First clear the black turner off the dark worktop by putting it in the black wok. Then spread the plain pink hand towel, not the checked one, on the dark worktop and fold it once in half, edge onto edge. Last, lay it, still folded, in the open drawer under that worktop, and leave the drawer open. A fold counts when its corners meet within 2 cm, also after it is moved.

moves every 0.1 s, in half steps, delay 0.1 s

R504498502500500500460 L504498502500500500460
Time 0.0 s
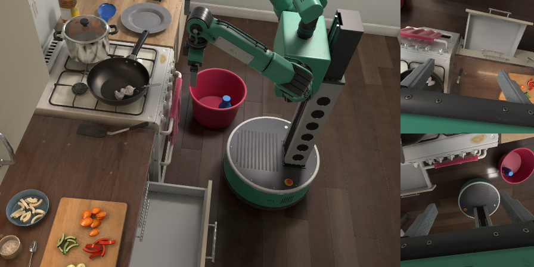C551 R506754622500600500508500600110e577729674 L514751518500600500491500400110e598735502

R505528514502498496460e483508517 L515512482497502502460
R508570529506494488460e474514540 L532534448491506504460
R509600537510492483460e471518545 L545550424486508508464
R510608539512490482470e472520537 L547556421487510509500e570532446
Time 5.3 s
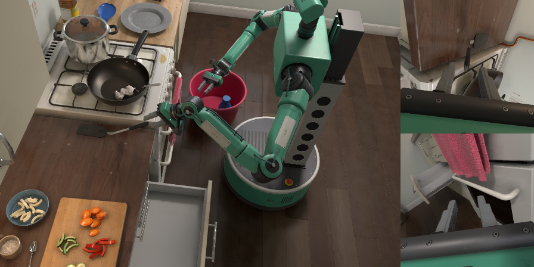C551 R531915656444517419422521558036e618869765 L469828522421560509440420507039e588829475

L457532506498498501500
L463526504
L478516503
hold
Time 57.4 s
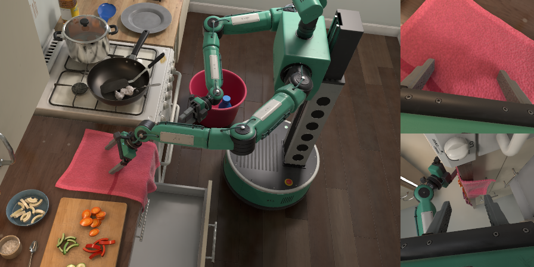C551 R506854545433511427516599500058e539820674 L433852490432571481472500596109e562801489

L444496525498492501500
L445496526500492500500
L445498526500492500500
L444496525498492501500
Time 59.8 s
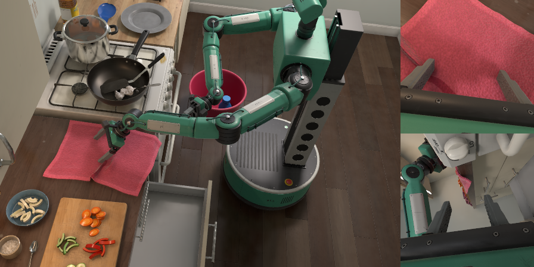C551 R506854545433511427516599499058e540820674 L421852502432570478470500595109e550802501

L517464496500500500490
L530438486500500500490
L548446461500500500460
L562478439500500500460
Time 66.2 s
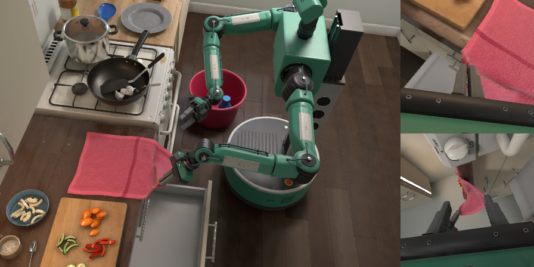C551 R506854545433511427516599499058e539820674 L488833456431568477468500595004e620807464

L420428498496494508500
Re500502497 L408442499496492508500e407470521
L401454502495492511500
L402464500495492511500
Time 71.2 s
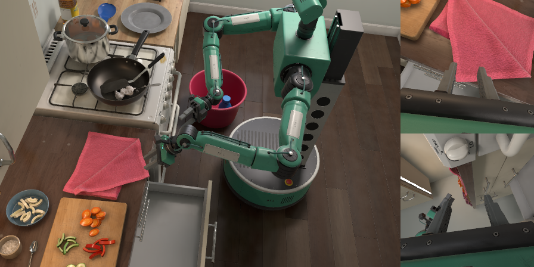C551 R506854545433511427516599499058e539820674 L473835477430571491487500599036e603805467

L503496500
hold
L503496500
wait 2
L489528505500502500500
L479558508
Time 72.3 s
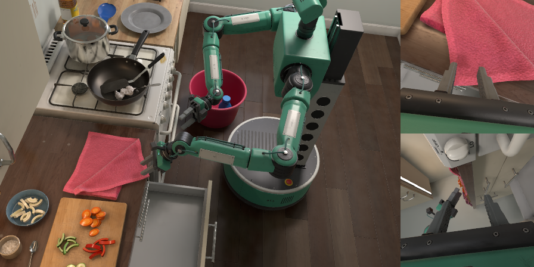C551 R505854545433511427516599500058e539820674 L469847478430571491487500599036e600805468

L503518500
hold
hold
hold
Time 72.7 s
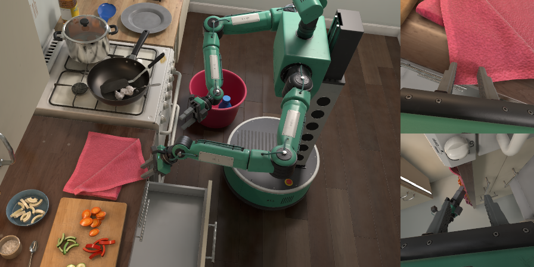C551 R506854545433510427516599499058e539820674 L469852478429570491488500599036e600806468

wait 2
L501500502
L501502502500500500490
L502500503500500500490
L504500502500500500496
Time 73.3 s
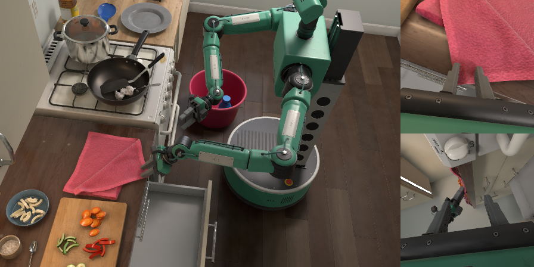C551 R506854545433510427516599499058e540820674 L469852478429570491488500599026e600806468

L503502500
hold
L503500500500500497500
L501500502500500497490
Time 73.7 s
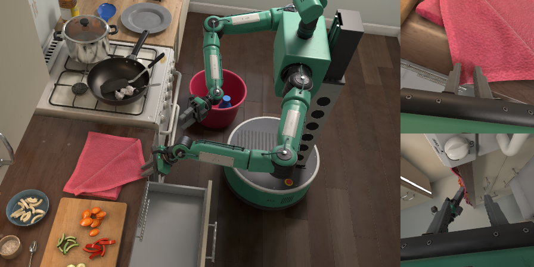C551 R506854546433510427516599499058e540820674 L469852478429570491488500599022e600806468

L501502502
L503502500500500500497
hold
hold
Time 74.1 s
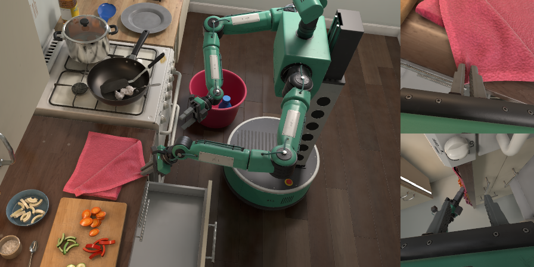C551 R506854545433510427516599499058e540820674 L469852478429570492488500599009e600806468

L504500502499500498500
L502500503499500498495
L501502502
hold
L503500500
hold
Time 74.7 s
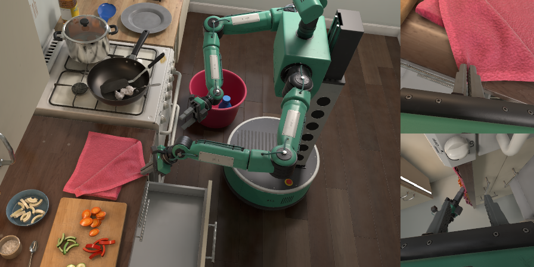C551 R506854545433510427516599499058e540820674 L469852478429570491488500599004e600806468

L503500500500500500490
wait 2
L497468507
L490436514
L483418524
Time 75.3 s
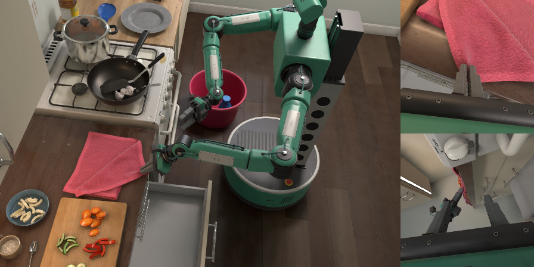C551 R506854545433511427516599500058e540820674 L469848478429570491488500599003e600806468

L476422529
L465428537500500503500
L452436546498502504500
L440440554497504507500
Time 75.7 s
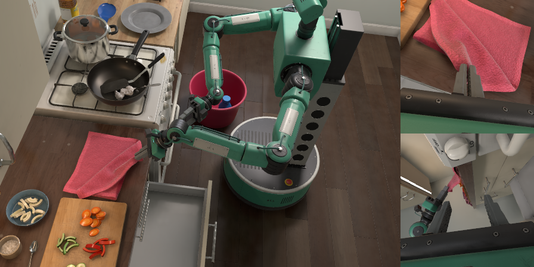C551 R506854545433510427516599499058e539820674 L462833484429570491488500599003e594803470

L435444561e431474534
L435458563499502506500
L436472562497504507500
L438496558497504507500
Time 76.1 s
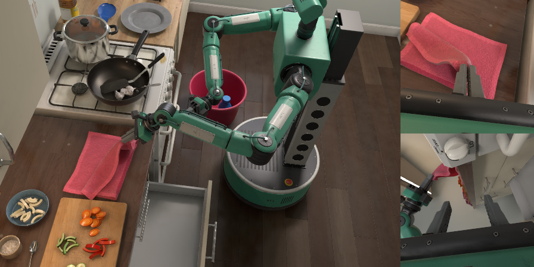C551 R506854546433511427516599499058e539820674 L448824497426567492490500599003e580799477

L439514555500502507500
L443528555500502507500
L448532551499502506500
L456534546499502506500
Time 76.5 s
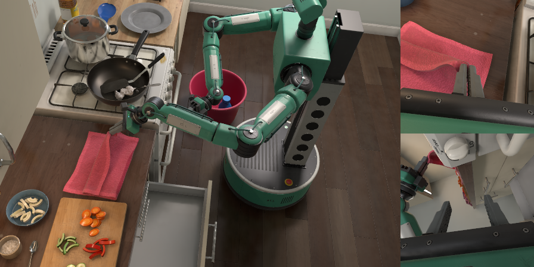C551 R506854545433511427516599500058e539820674 L435828508423564494492500600003e568799484

L462534539499502506500
L467538533499502506500
L470540531499502506500
L475542527e472512527
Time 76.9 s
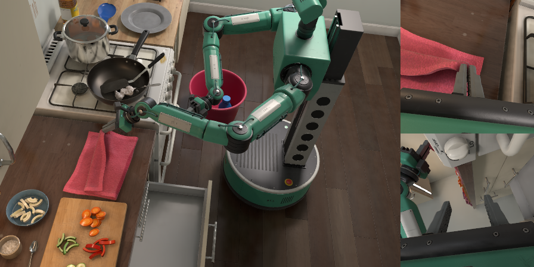C551 R506854545433511427516599500058e539820674 L426836516421561494493500600003e560802491

L478536525500502503500
L487518516500502503500
hold
hold
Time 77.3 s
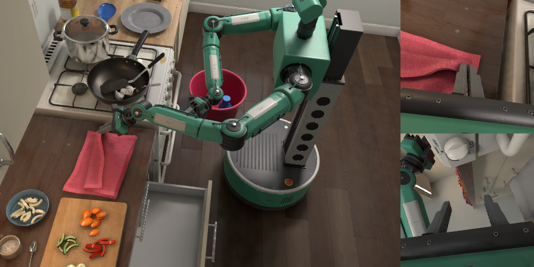C551 R506854545433511427516599499058e539820674 L422843520420560495494500600003e555804495

hold
hold
hold
L504494502500502503500
L504492502500502503537
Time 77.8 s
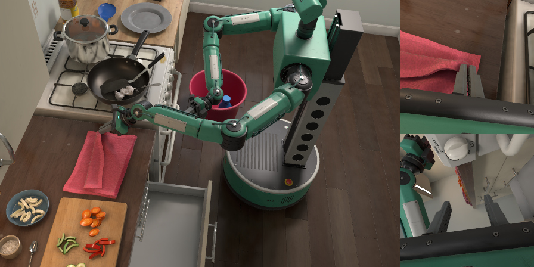C551 R506854545433511427516599499058e540820674 L422843520420560495494500600003e555804495

hold
hold
hold
L500496503
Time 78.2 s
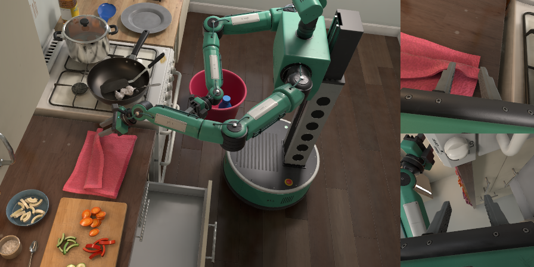C551 R506854545433511427516599499058e540820674 L422842520419559495495500600040e556804494

L481494504500496503500
L463490504499494506500
L460486499499492506500
L474480484500490503500
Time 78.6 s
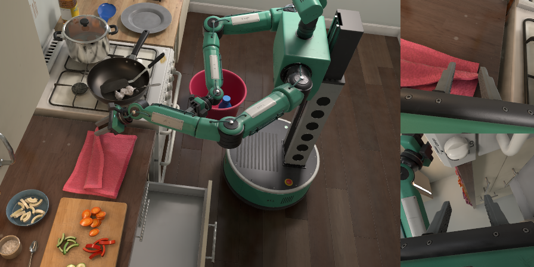C551 R506854545433511427516599499058e540820674 L417841520418557493492500600040e553804498

L506464457500486500500
L534452430500482500500
L549456414500482500500
L555474412500484500500
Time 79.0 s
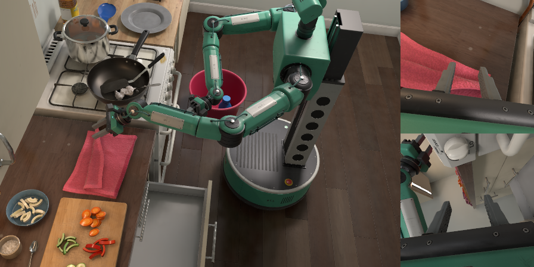C551 R506854545433511427516599499058e539820674 L417835511419557486483500598040e553802497

L554494410500488500500
L556510409500490500500
L556518409500490500500e547506459
L556518409500490500500e549504463
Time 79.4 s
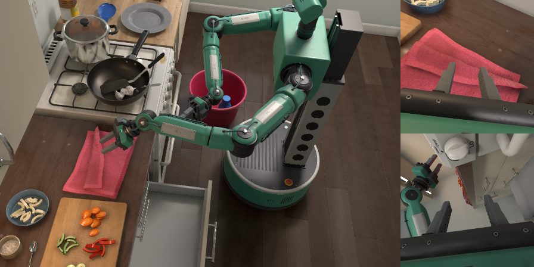C551 R506854545433511427516599500058e539820674 L430834489421557477472500596040e564803487

L556516409500490500500
L552516414499492498500
L535508446500494500500
L515502482500498500500
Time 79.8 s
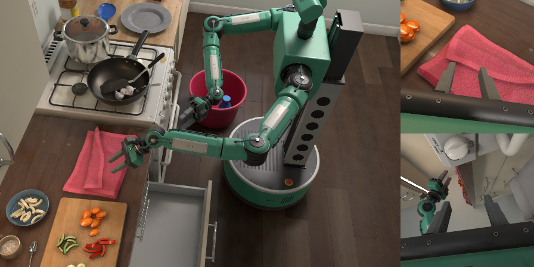C551 R506854545433511427516599500058e539820674 L440838472423557472467500594040e575804479

L502498503
hold
hold
hold
L498526497500486500500
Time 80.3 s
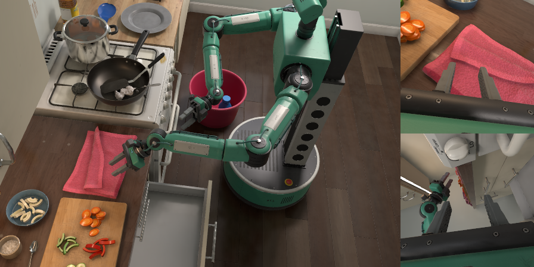C551 R506854545433511427516599499058e539820674 L441839470423557472466500594040e577804478

L491552491500474500500
L484558494500480500500
L480540497
L472518498
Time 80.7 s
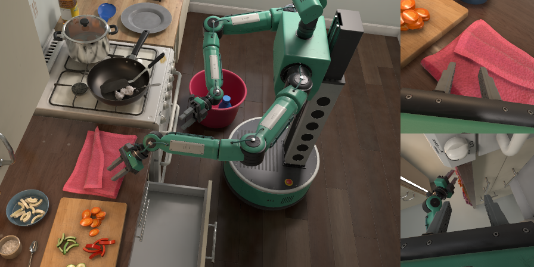C551 R506854545433511427516599499058e540820674 L439847468427557463455500589040e572807481

L458502500
L450496501500500503500
L447494501498500504500
L450490499496500505500
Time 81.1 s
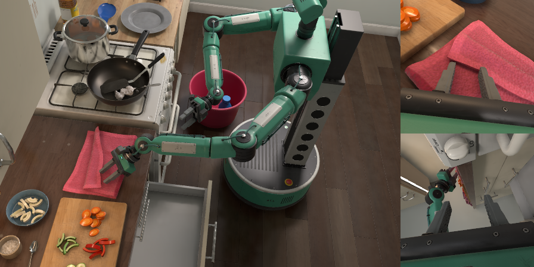C551 R506854545433511427516599500058e539820674 L430850468427557463454500589040e564808487

L453482499494498509500e451502549
L453476499493498515500e451502549
L453468499491498519500
L453470499488498521500
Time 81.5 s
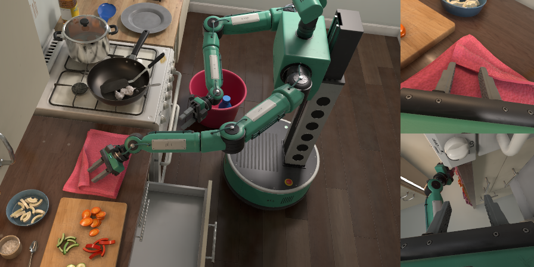C551 R506854545433511427516599500058e539820674 L419848467424551460454500589040e554809496

L454472501486496522500
L460480509489498522500
L467484523489500520500
L485492545495504511500
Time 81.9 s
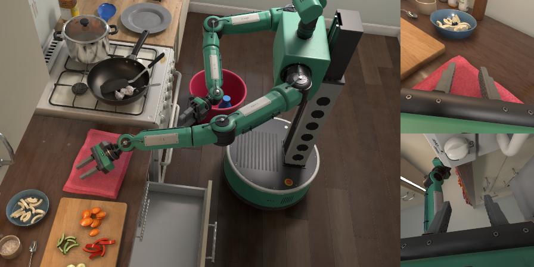C551 R506854545433511427516599499058e539820674 L409843467418536456453500588040e546811506

L500496566498508501500
L509496575500510497500
L510496576502510496540
L516494567504510492540
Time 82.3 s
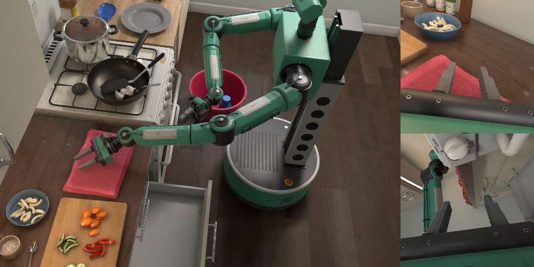C551 R506854545433511427516599500058e539820674 L407843479415532459457500590040e547812506

L528486554505512487540
L553470526509514474540
L575458506512516462528
L590450495515518455500
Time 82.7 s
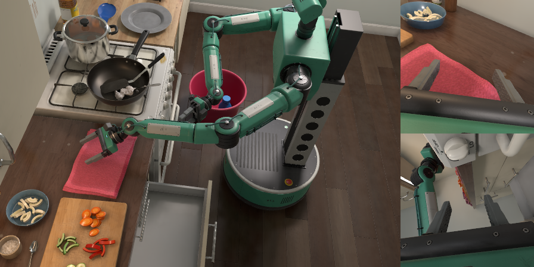C551 R506854545433511427516599499058e539820674 L411841489415539466463500593092e552807499

L588454497516518457500
L557468501510512473500
L522488504504504488500
L502498503
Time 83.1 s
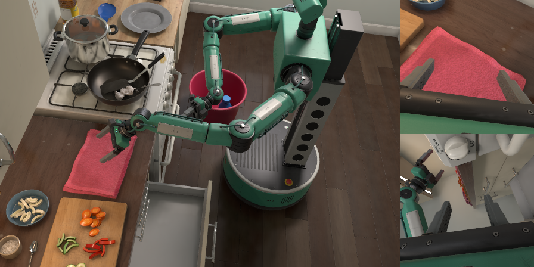C551 R506854545433510427516599499058e539820674 L428831488427566481475500597110e561799490

hold
L503500500
L499532498502504496500e488506511
L493568497504506492500
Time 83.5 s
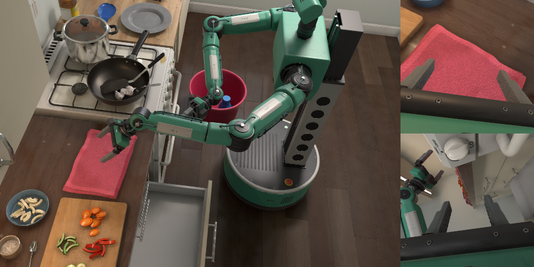C551 R506854545433511427516599499058e539820674 L428832489428567481475500597110e561799490

L493574497503504493500
L497562502499502496500
L501544502499502498500
L504534502
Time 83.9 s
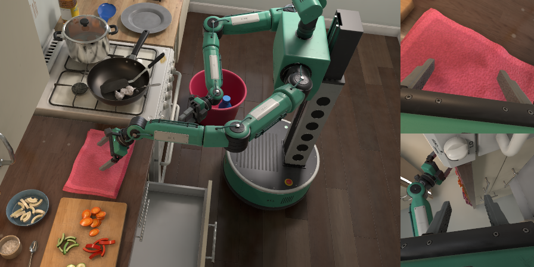C551 R506854545433511427516599500058e539820674 L426846488431571484478500597110e558803492

L504520502
hold
hold
hold
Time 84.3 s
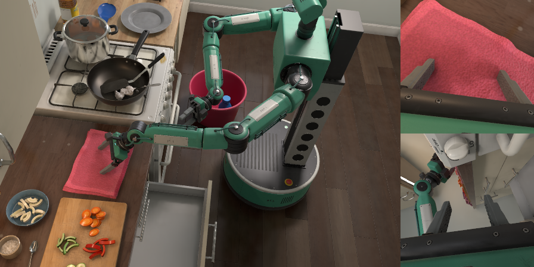C551 R506854545433511427516599500058e539820674 L427851488431571485478500598110e558805492

hold
hold
hold
L502498503
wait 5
L515498507
L538498512500498500500
L558496516500496500500
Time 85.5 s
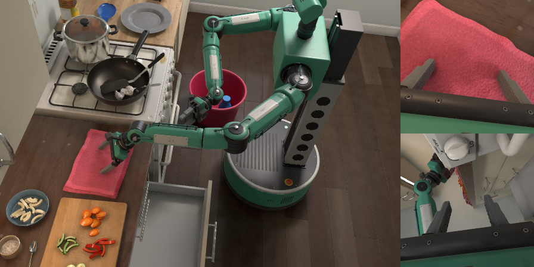C551 R506854545433511427516599499058e539820674 L427852489431571485478500598110e558805492

L562496518500494500500
L560498519
L560498519500496500500
L562498518500496500500
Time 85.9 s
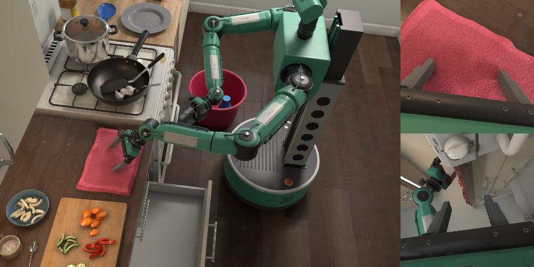C551 R506854545433510427516599499058e539820674 L439851492431571482475500597110e568804484

L561498521502496499500
L560498519502496499500
L560498519500496500500
L548498515
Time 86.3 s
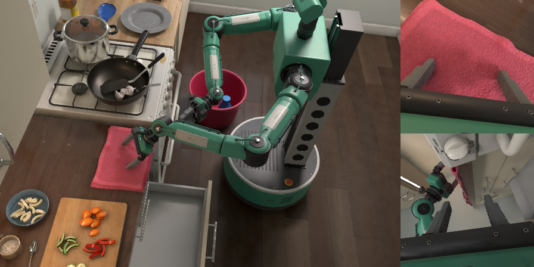C551 R506854545433510427516599499058e539820674 L452851496432571480472500596110e577805478

hold
L507498503
hold
L501498502
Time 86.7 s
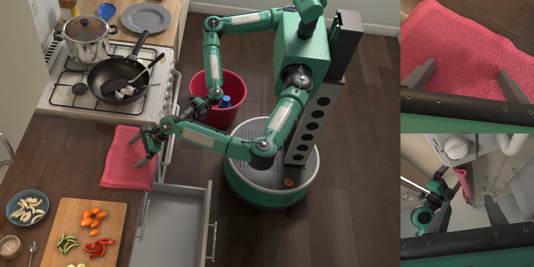C551 R506854545433511427516599499058e539820674 L458851497432570480471500596110e582805475

hold
R501498502500500500503 L508480494501498502490
L522450482504496502490
R500496503 L539438465514488510490
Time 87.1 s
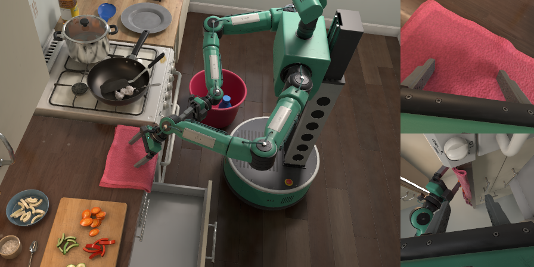C551 R505854545433511427516599500061e539820674 L458849496432570479470499595100e582805475

R498496504500502503500 L554456452527478520460
R495496503501504504500 L563480443538468530460
R494498502502504503500 L568490440542466532478
R491498501502504503500 L566488441542466532500
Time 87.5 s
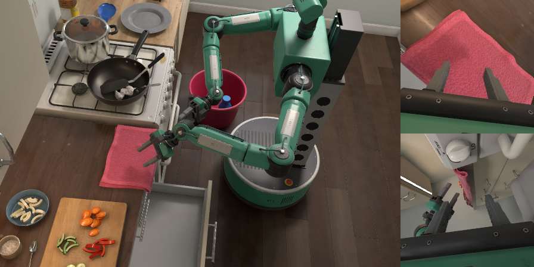C551 R505854546431510428514599500061e540820674 L470841486425563481456474586055e597806469

R491496504501504504500 L564488442542466532500
R492496503501504504500 L557494450543466533500
R493498500502502503500 L550502457543468533500
R490498497502502503500 L540510467544472535500
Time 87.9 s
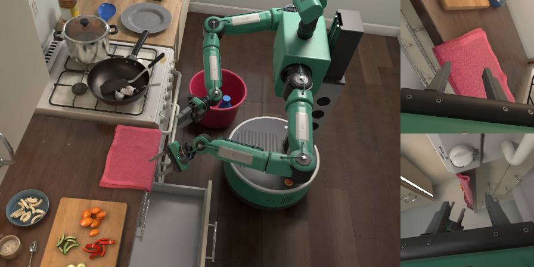C551 R502854546429509430512599501061e540820673 L482840474416550479448439560055e617807465

R487498495 L530520474545478537500
R487498492500502503500e503502490 L523528481545482537500e534514500
R489500491e504508485 L518534487544484535500e524524503
R487500492 L514534492543486533500
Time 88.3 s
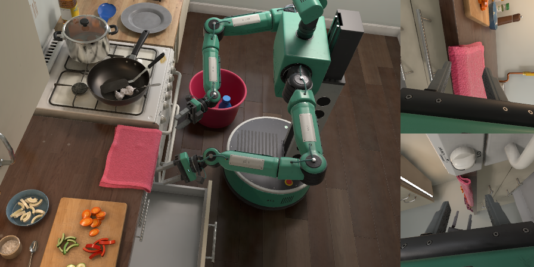C551 R500854544428508431510599501061e540820671 L488844469409537479458415532055e628809464

R489498491500502503500 L511532495541486534500
R490498493 L511532495540486533500
R495498496 L508518497528492522500
hold
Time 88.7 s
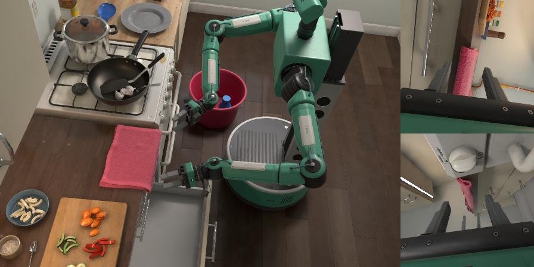C551 R497854542428507431509600501061e541821668 L490853467404519478481402498055e631814464

hold
hold
hold
hold
R485498486 L487498499497502507500
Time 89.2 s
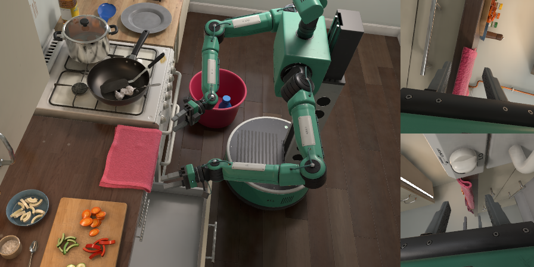C551 R497854542428507431509600501061e541821668 L490853467404518478482402496055e631815465

R469498470498500501500 L476498497496504512500
R463500462 L468498496496504512500e454480498
R466500465498500501500 L469498495496504512500e450472499
R469496470 L472496498497504510500e450476501
